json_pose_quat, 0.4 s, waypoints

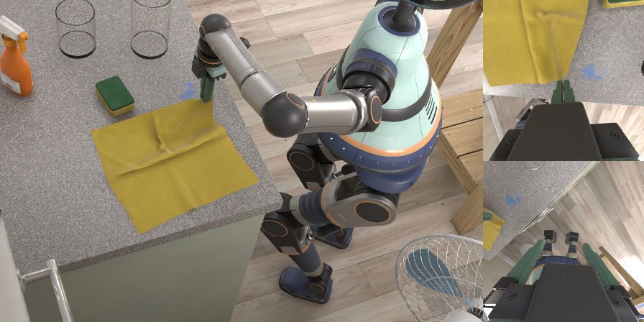R 383 -5 1155, 0 0 -100, 0 -100 0, 80. L 399 273 994, 0 0 -100, 82 -57 0, 2. Camera 61 1343 2359, 11 -56 -82, -91 -38 14
{"right": {"position": [0.383, -0.005, 1.155], "rotation": [0.001, -1.000, 0.001, 0.000], "gripper": 0.080}, "left": {"position": [0.399, 0.273, 0.994], "rotation": [0.000, -0.885, -0.465, 0.000], "gripper": 0.002}}

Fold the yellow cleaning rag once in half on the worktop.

{"left": {"position": [0.355, 0.305, 1.036], "rotation": [0.000, -0.888, -0.461, 0.005], "gripper": 0.000}}
